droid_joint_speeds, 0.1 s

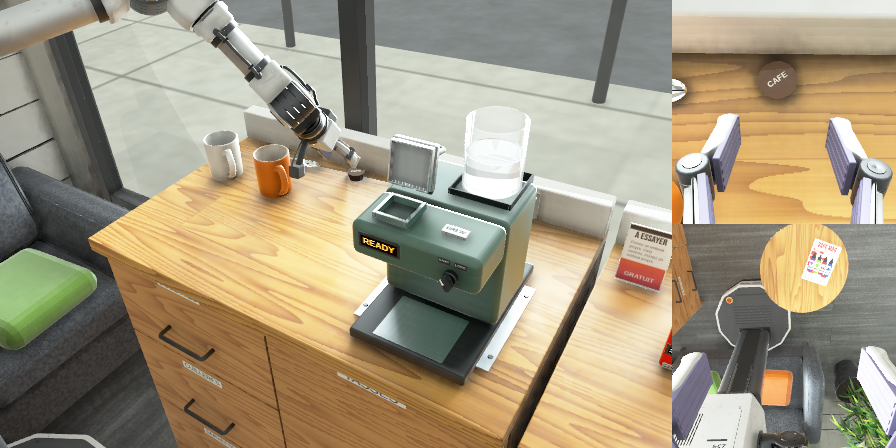R joints 151 0 39 0 -111 0, 565 -247 648, 0 0 -100, 0 -100 0, 96. L joints 123 62 76 -105 -42 114, 450 804 90, 3 61 -79, 100 -4 1, 60. Torso joints 801. Camera 1096 -90 710, -49 65 -59, 82 56 -6

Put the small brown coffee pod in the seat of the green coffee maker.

[0.00, 0.00, 0.00, 0.00, 0.00, 0.00, 0.00, -0.50, -0.16, -0.36, 0.38, 0.34, -0.10, 0.37, 0.000]
